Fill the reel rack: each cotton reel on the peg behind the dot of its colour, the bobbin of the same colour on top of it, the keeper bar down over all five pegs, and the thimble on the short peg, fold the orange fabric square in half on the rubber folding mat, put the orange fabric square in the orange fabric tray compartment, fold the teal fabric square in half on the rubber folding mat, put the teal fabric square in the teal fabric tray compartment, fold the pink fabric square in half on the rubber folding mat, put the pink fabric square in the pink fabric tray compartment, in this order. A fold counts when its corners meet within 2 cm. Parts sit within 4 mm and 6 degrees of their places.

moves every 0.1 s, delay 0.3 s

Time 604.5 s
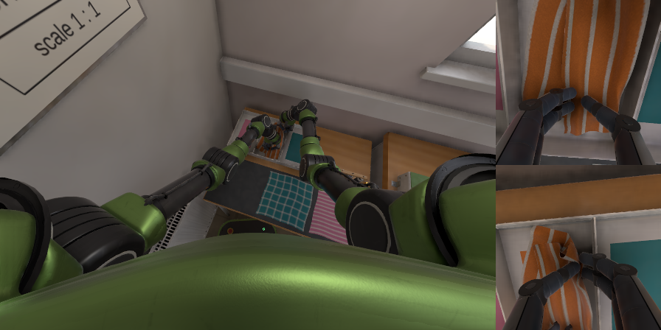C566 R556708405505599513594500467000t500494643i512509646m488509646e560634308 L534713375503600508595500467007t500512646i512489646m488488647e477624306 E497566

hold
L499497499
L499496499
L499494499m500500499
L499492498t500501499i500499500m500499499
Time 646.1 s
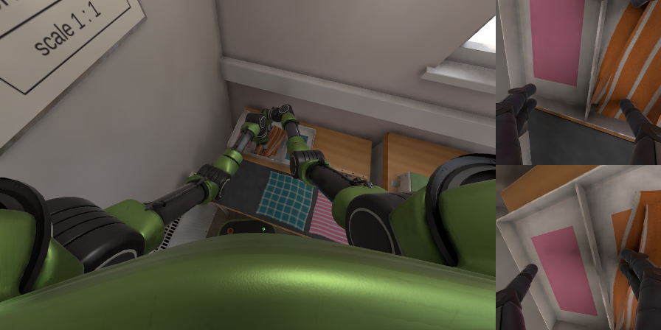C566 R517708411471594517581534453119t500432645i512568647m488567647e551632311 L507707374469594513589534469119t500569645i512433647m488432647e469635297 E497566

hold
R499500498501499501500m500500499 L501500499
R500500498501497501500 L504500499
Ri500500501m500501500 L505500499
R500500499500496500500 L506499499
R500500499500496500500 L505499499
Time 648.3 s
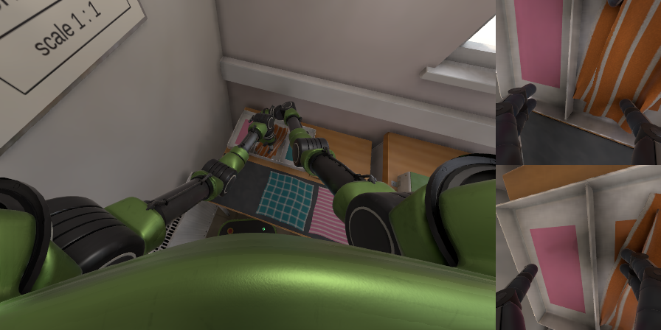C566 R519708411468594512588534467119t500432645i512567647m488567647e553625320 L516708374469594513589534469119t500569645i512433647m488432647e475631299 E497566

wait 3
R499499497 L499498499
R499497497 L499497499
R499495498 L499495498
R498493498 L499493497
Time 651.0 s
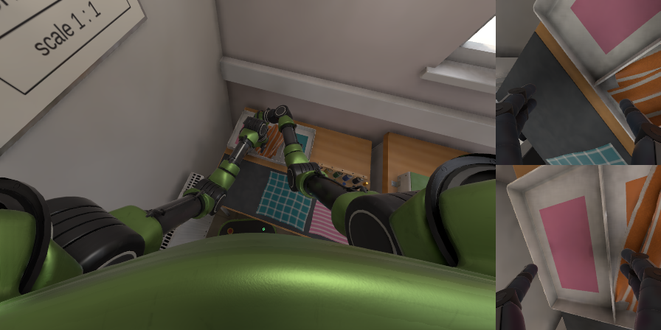C566 R510703402469594515585535459119t500432645i512568647m488568646e549639302 L505702360469594486585534540119t500569645i512433647m488432647e465642285 E497566

R496504493 L495506498
R496503494 L497505499
R497503495 L498505499
R498502496 L499503499
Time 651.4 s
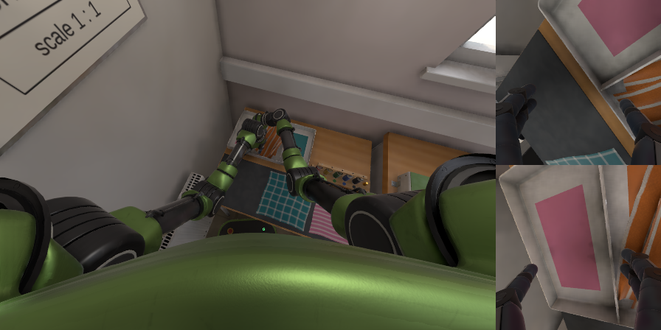C566 R508704399469594515584534457119t500432645i512568647m488568646e549641299 L503704359469594485584534541119t500569645i512433647m488432647e464643284 E497566

R499501497 L499502499
hold
hold
hold
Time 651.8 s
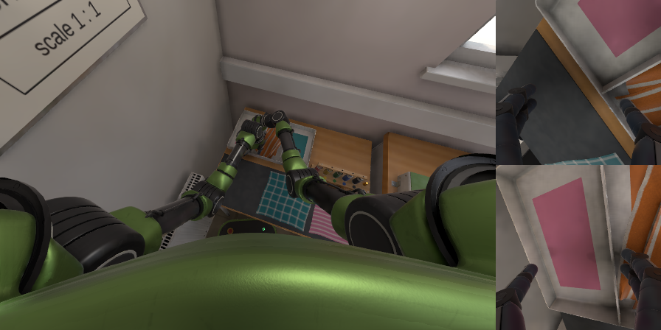C566 R507706398469594515584535458119t500432645i512568647m488568646e549642297 L502706359469594485584534541119t500569645i512433647m488432647e463643284 E497566

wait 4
R500499499
hold
hold
R499502499 L498501498
R499504500 L497504497
R499505500 L497505497
R499504499 L499505498
L499503498
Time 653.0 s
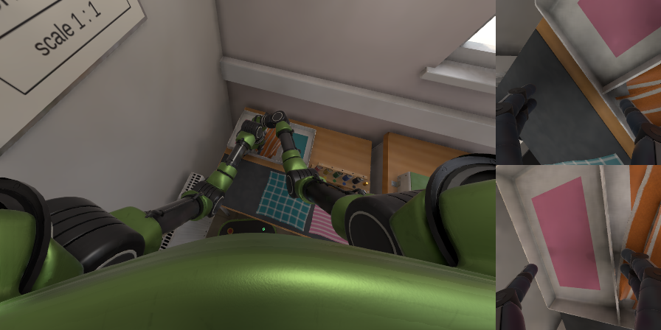C566 R507706398469594515584535458119t500432645i512568647m488568646e548641297 L502706359469594485584534541119t500569645i512433647m488432647e463644283 E497566

hold
R500500499
hold
hold
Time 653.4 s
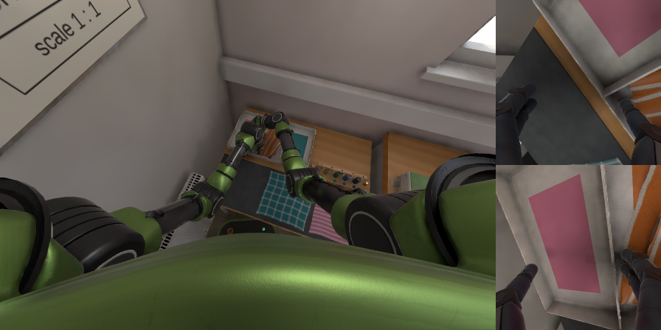C566 R507708398469594515584535458119t500432645i512568647m488568646e548641298 L501708359469594485584534541119t500569645i512433647m488432647e463644283 E497566

hold
R499499499 L500500499
R499500499
L499501499
R499501499 L499501499
hold
L499501499
Ri500499500
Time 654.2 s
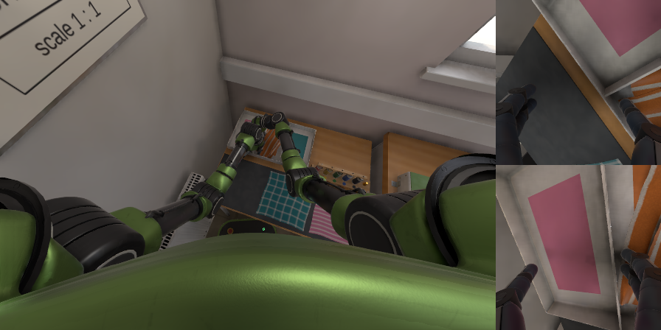C566 R507708398469594515584534458119t500432645i512568647m488568646e548641298 L501708359469594485584534541119t500569645i512433647m488432647e463644283 E497566

L499501499
Rm500499500
R500500499
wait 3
R501500498501499500500m500500501 L498501499t500499500
R501500497501498500500i500500501 L498501500
R502501496 L497500501
R502501496500498501500 L497500501
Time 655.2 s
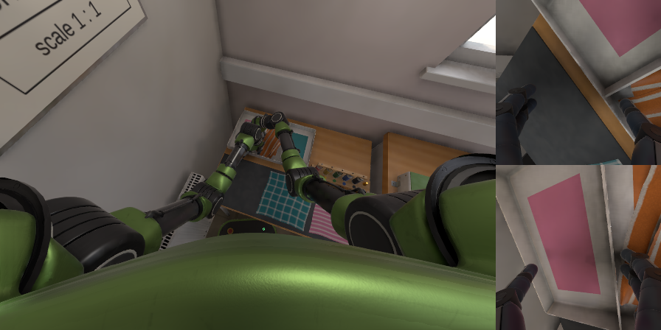C566 R507708398469594515584534458119t500432645i512567646m488567646e548641298 L501708359470594486585533541119t500569645i512433647m488432647e463644283 E497566

R503502496500497501500
R503502495i500501499m500503499 L498500500
R503502495500497500500 L497500500
R503502495i500502499 L497500501
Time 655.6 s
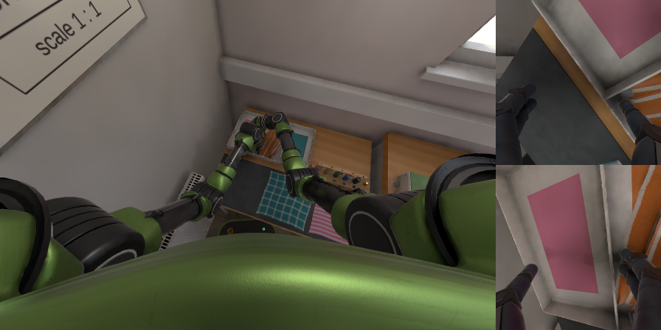C566 R508708397469594515585534460117t500432645i512566647m488565648e549641298 L500708359470594486585533541118t500568645i512433647m488432647e462644283 E497566

R503502496500497501500i500502499m500504499 L497500501
R503502496500497501500
R503502495m500505498 L498500501
R503502495501498501500 L498500501t500500501
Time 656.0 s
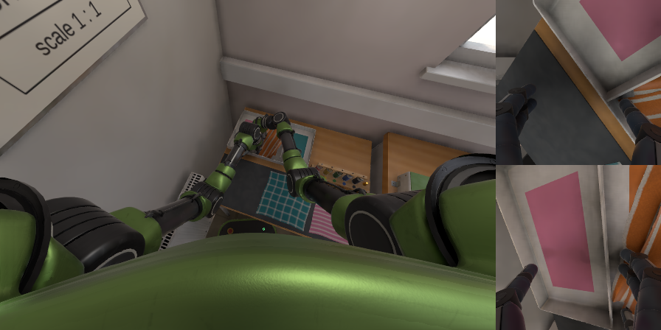C566 R509708396469594514586534462118t500432645i512567647m488565647e549641298 L500708360470594486585533541118t500568645i512433647m488432647e462644284 E497566

R503502495501497501500i500500501 L497501501
R503502495m500504499 L497500500
R503502496500497501500m500504499 L497500501
R503502496
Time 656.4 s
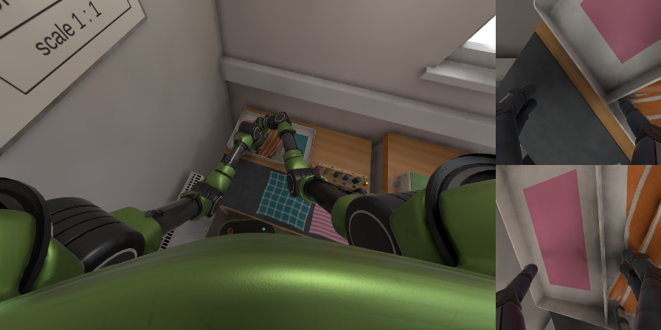C566 R510708395468594513587534465119t500432645i512568646m488567646e550641298 L499708360470594486585533541118t500568646i512433647m488432647e462644284 E497566

Ri500502499m500502500
Ri500503499m500501500
Lt500500499
Ri500503499m500501500 L499501499
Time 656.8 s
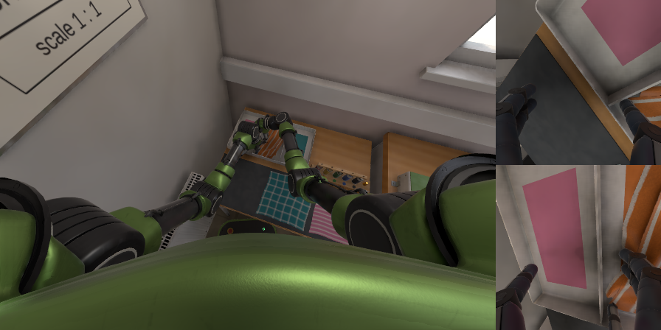C566 R511708395468594512588534468119t500432645i512565648m488570646e550641298 L499708361470594486585533541119t500569646i512433647m488432647e462644284 E497566

Rm500500501
Rm500499500 L500498499
Ri500502499 L500496499
Ri500500499 L500493499
R499502498i500499500 L500490500
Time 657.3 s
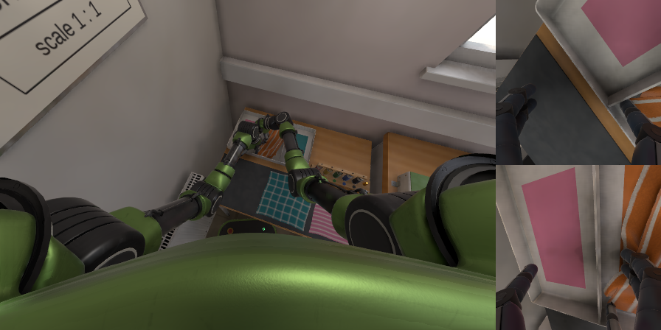C566 R511708394468594512588534468120t500432645i512568646m488569647e550641298 L498708361470594486585534541119t500569645i512433647m488432647e462644284 E497566

Ri500500501 L501487499500501500500
Ri500500501m500499501 L502487500500503499500
L503488499501504497500
L504491499501506496500
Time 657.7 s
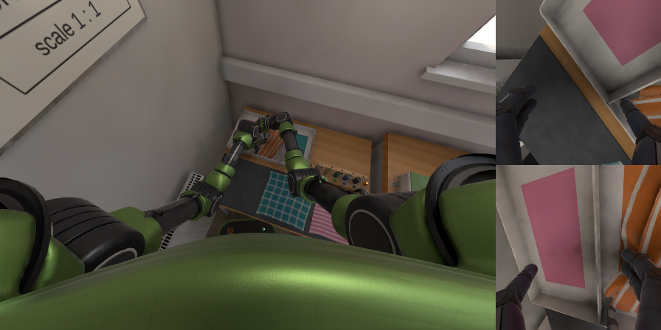C566 R511708394468594512588534468120t500432645i512568646m488569646e550641298 L498705361469594486585534541119t500569645i512433647m488432647e462644284 E497566

Rm500498501 L506493497502506495500
L507495497502506495500
L508496496501505496500
L507497497501504497500
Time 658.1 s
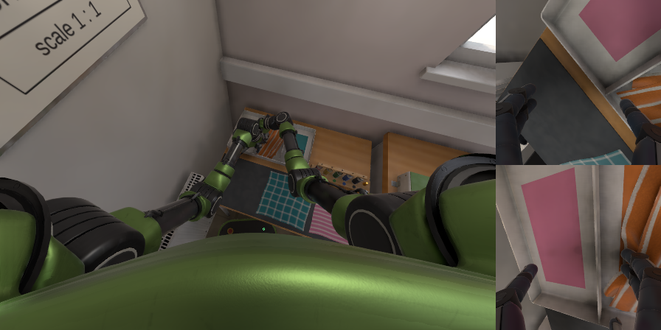C566 R511708394468594512588534468120t500432645i512568647m488568646e550641298 L500702361472595488588530537119t500569645i512433647m488432647e462644284 E497566

Ri500499500m500498501 L505498498
hold
Rm500497501 L500499499500501500500
hold
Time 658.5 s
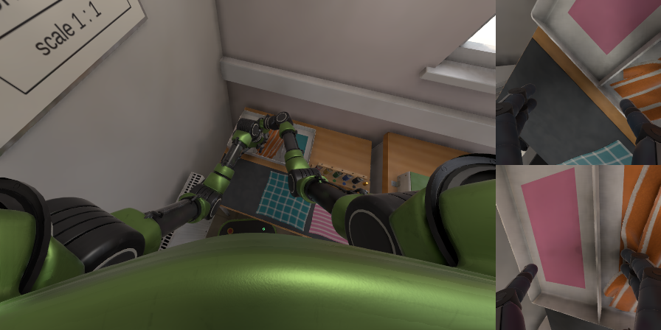C566 R511708394468594512588534468119t500432645i512568647m488568647e550641298 L503701360476597491591526532119t500569645i512433647m488432647e461645282 E497566

hold
R499500498
R499498498i500501500
R498495498m500497500
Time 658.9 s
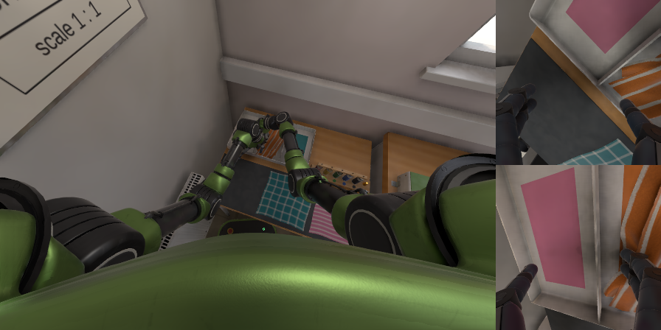C566 R511708394468594512588534468119t500432645i512567647m488568647e550641298 L503701360476597492592526531119t500569645i512433647m488432647e461645282 E497566

R498491499m500498500
R499488500m500501500 L500499499
R501486502
R504487505
R507488509
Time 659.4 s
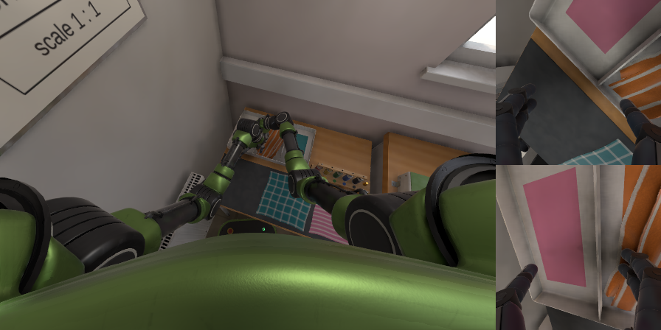C566 R510707394467594512588535468118t500432645i512568647m488565647e550642297 L503701360476597492592526531119t500569645i512433647m488432647e461645281 E497566

R509492511501501499500m500501499 L499499501500501500500
R511495512501502499500 L499499502500502500500
R511497512 L499499505500505500500
R512497512501502500500 L500499507501507501500
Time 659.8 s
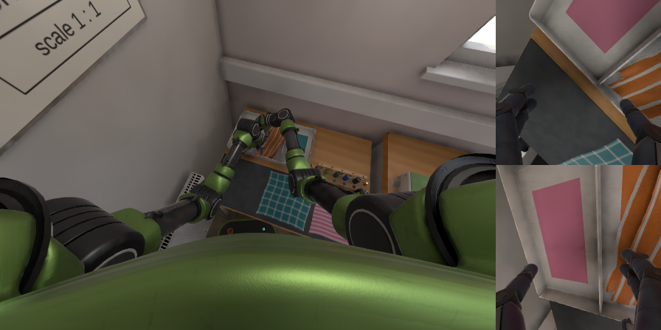C566 R512703396467594512588535468119t500432645i512568647m488567647e551641298 L503701360476597492592526531119t500569645i512433647m488432647e461645282 E497566

R511498512501502500500 L500499510501510501500
R512498512502502500500 L500499512501512502500
R512497513502502500500 L500499514500515502500
R512498512501502499500 L500499516501516502500
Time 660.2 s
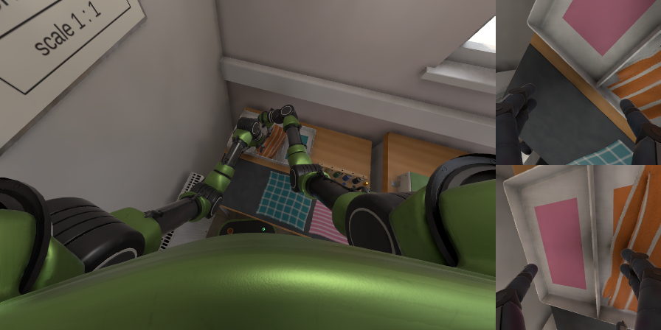C566 R516702401468594514587535466119t500432645i512568647m488568646e552639302 L503701362475597494593526525119t500569645i512433647m488432647e462643284 E497566

R512498513501502499500 L500499516501517502500
R512498513501502499500 L500499516501518502500
R512498512501502500500 L501499515500518502500
R511497512501502500500 L501501514500518502500
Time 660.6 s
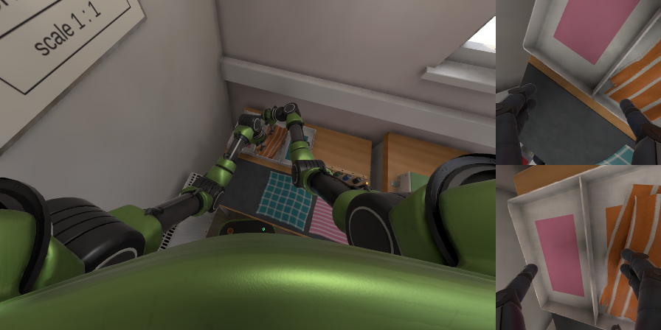C566 R521701406469594516587535465119t500432645i512568647m488568646e554636306 L503701368471596499596528508119t500569645i512433647m488432647e464640289 E497566

R511499511501502500500 L502502513501517502500
R511499512 L502504511501516502500
R511501511501501499500 L502505509501514502500
R510502510 L502505507500512502500
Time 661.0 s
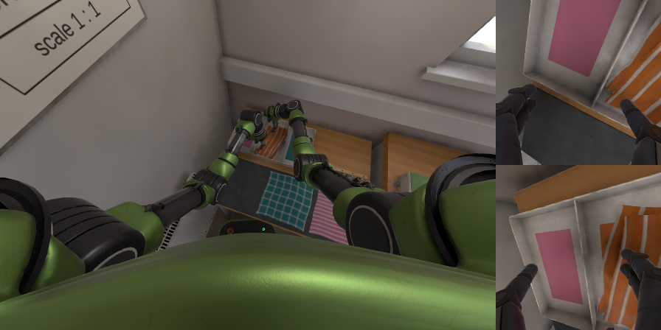C566 R525701410469593518586535463119t500432645i512568647m488568646e555633310 L504701373469595506594531487119t500569645i512433647m488432647e467637295 E497566

R508503507 L501505505500508501500
R506503506 L500505502500505500500
R505502504 L499504500
R503501502 L499503499
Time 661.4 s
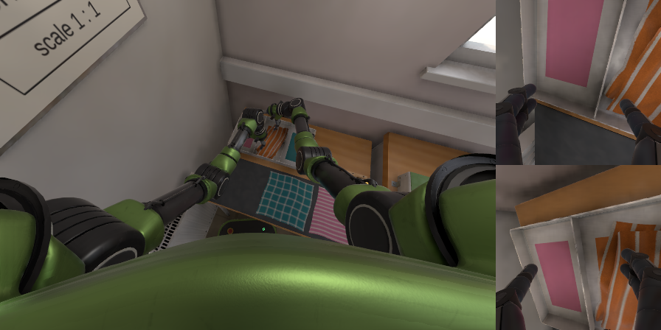C566 R529702415470594519586535462119t500432645i512568647m488568646e557628315 L504703377468594512590534471119t500569645i512433647m488432647e469634298 E497566

R502500500
hold
hold
hold
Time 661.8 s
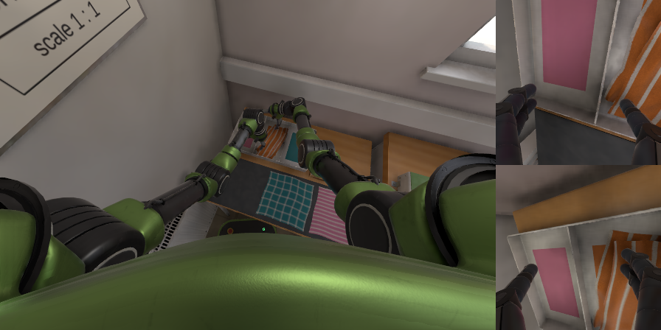C566 R531703417470594519586535462119t500432645i512568647m488568646e558625318 L504705378469594513589533469119t500569645i512433647m488432647e469633299 E497566

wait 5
R498499497 L497499500
R498500497 L495499501
R497501496 L492499503
R497502496 L491499504
R497503496499501500500 L490499505
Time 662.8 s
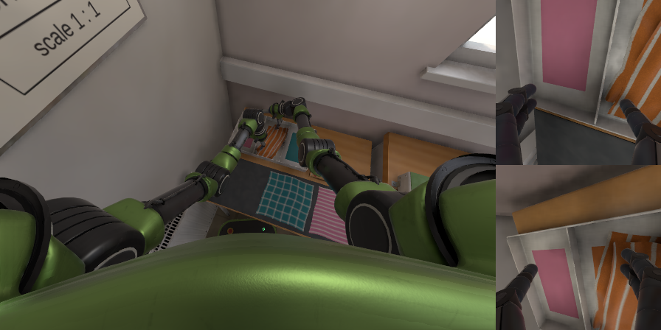C566 R531703417470594519586535462119t500432645i512568647m488568646e558626318 L504705378469594513589533469119t500569645i512433647m488432647e468633299 E497566

R497503496 L490501504
R498503497498501501500 L492504503
R498503496 L495507501
R499502498499500500500 L498507500
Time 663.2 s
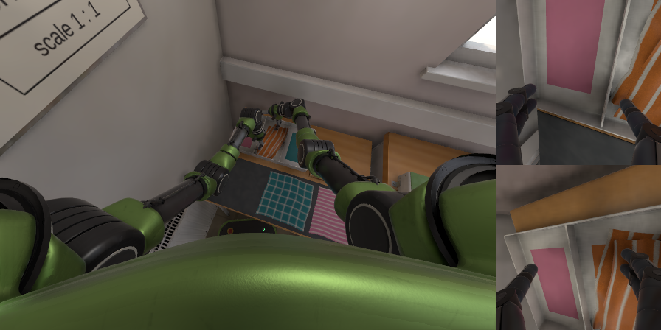C566 R530705416470594519585535461119t500432645i512568647m488568646e557626318 L501705380469594513589533469119t500569645i512433647m488432647e467633300 E497566

R499502497 L500506499
L500503499
R499499498
hold
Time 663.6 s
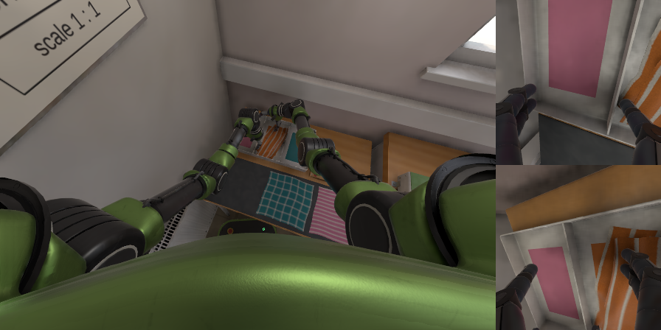C566 R530706415470594517585535460119t500432645i512568647m488568646e557625319 L500707380469594513589533469119t500569645i512433647m488432647e467632301 E497566

hold
hold
hold
L499500499
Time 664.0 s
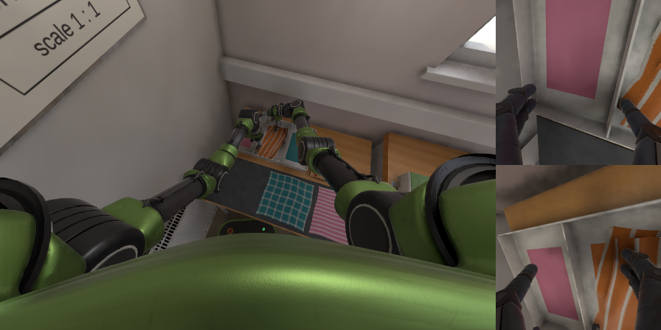C566 R530707415470594517585534461119t500432645i512568647m488568646e557624320 L500708381469594513589533469119t500569645i512433647m488432647e467632301 E497566

L499501499
L499502499
hold
L499502499
hold
L499501499t500500501
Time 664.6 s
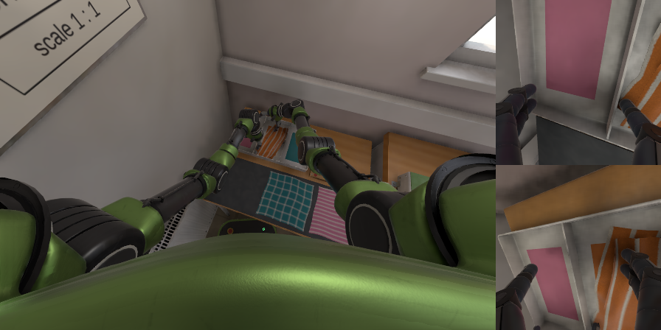C566 R530707415470594517585534461119t500432645i512568647m488568646e557624320 L500709381469594513589533469119t500569645i512433647m488432647e467632301 E497566

hold
hold
hold
hold
hold
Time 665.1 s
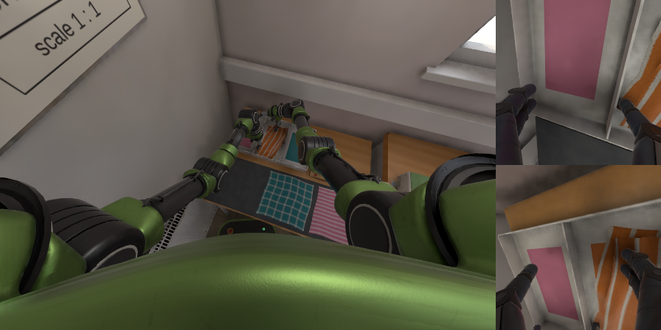C566 R530707416470594517585534460119t500432645i512568647m488568646e557624320 L500709381470595513589532468118t500568646i512433647m488432647e467632302 E497566

L499501498
R500499498 Lt500501499
hold
R500500498
hold
hold
R499499498
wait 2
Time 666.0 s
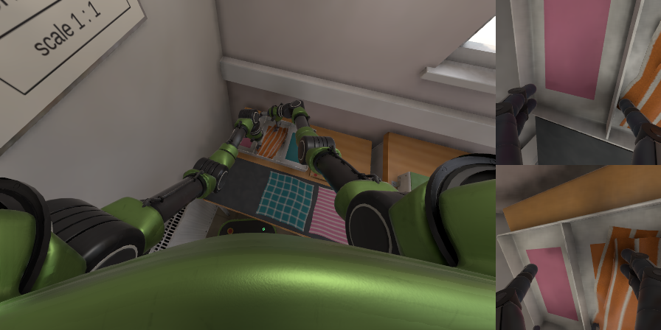C566 R530707415470594517585534460119t500432645i512568647m488568646e557624320 L500709381470594513589533469118t500568645i512433647m488432647e467632301 E497566

R499499498
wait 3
Lt500502500
R500499498
R499500499
R499500501
R498499503
R497498504
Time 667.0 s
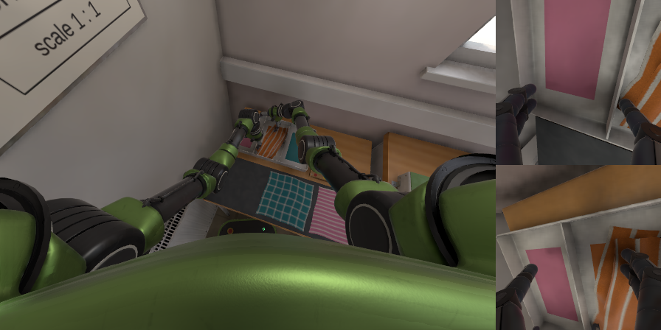C566 R530708415470594517585534460119t500432645i512568647m488568646e558623321 L500709381470594513589533469119t500568646i512433647m488432647e467632301 E497566

hold
hold
R499498498
hold
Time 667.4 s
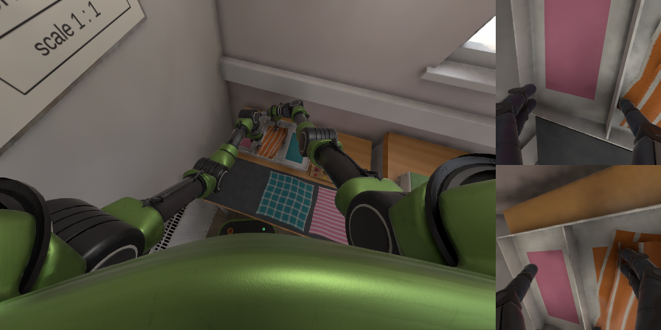C566 R529708417470594517585535460119t500432645i512568647m488568646e557616327 L500709381470595513589533469119t500569646i512433647m488432647e467632301 E497566

hold
hold
hold
R500498498501501500500
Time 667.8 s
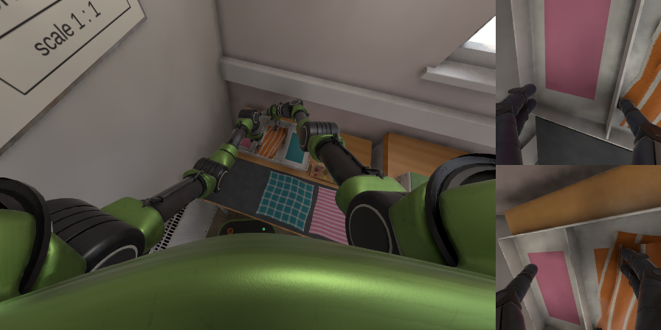C566 R529708418470594517585534461119t500432645i512568647m488568646e557614328 L500709381470595513589533469119t500569646i512433647m488432647e467632301 E497566

R500498497502503499500 Lt500501499
R501498497504506498500
R501498496505508497500
R502497497506509497500
R502498497505508497500
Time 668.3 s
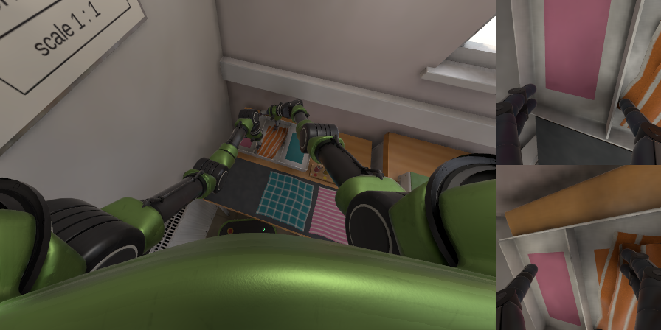C566 R530708418471594519585534459119t500432645i512568647m488568646e557622322 L500709381470595513589533469119t500569645i512433647m488432647e467632301 E497566

R501499497504505498500
R500500498
Lt500501500
hold
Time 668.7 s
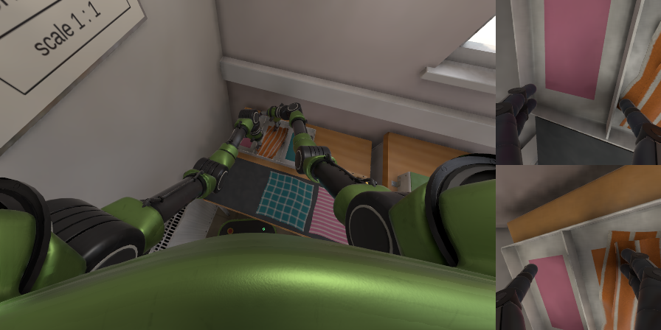C566 R531707417477593527581534453119t500432645i512568647m488568646e555632312 L500709381470594513589533469119t500569645i512433647m488432647e467632301 E497566

hold
hold
Lt500501500
hold
hold
Lt500501500
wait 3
R500499499
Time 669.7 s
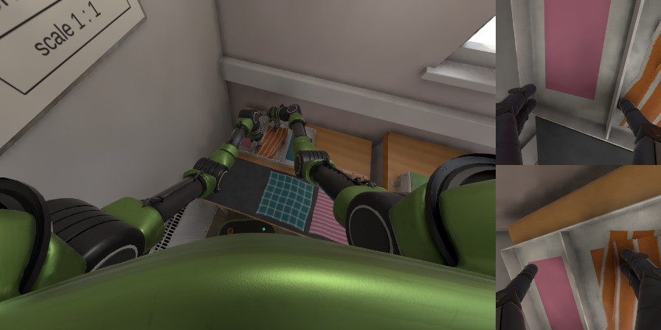C566 R531708417477593528581534453119t500432645i512568647m488568646e555632311 L500709381470595513589533469119t500569646i512433647m488432647e467632301 E497566

hold
hold
R499500499
hold
hold
Rm500499501
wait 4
R500499499
hold
hold
R499499500
R499499501m500499500
R498499503
R498499504
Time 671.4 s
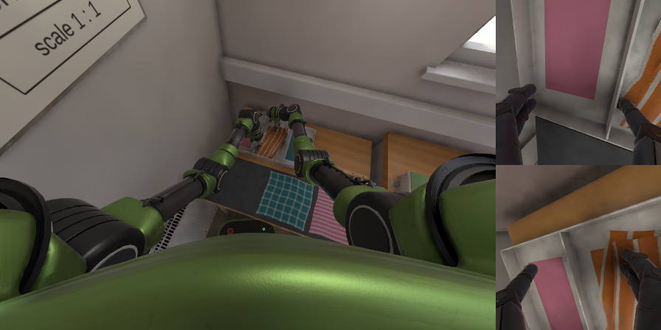C566 R531708417478593528581534452119t500432645i512568647m488567647e555632312 L500709381470595513589533469119t500569646i512433647m488432647e467632302 E497566

R498499504
R499499504
R499499504
R499499504
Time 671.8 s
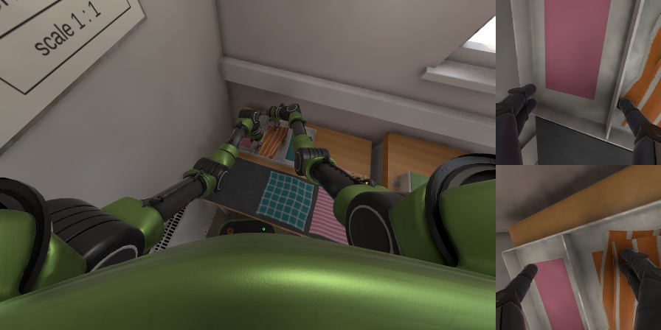C566 R530708419477593528581534452119t500432645i512568647m488567647e555630314 L500709381470594513589533469119t500569646i512433647m488432647e467632302 E497566

R498499504
R498499504
R499499503m500501500
R499499503
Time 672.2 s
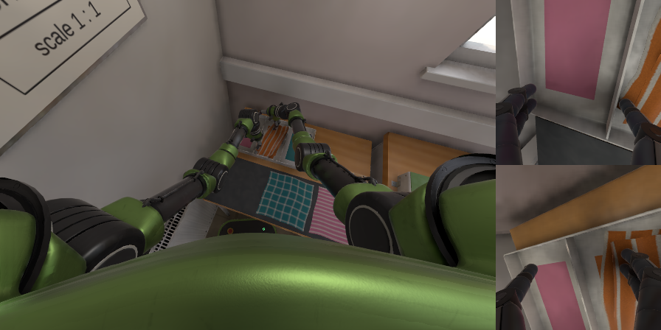C566 R530708421477593528581534452119t500432645i512568647m488567647e555627317 L500709381470594513589533469119t500569646i512433647m488432647e467632302 E497566

R499499503
R498498504
Rm500499500
R499498501
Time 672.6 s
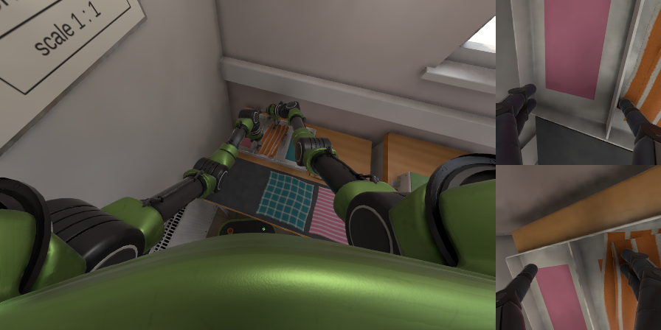C566 R530708423478593528581534452119t500432645i512568647m488568647e555623321 L500709381470594513589533469119t500569646i512433647m488432647e467632302 E497566

hold
hold
Rm500499501
hold
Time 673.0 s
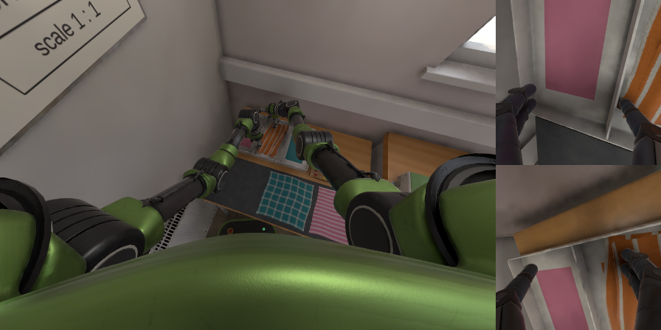C566 R530708424477593528581534452119t500432645i512568647m488568646e555620324 L500709381470595513589533469119t500569646i512433647m488432647e467632301 E497566

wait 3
L499502498
Rm500499500
hold
L498501497
L498501496
L498501495
L498502495
L498502495
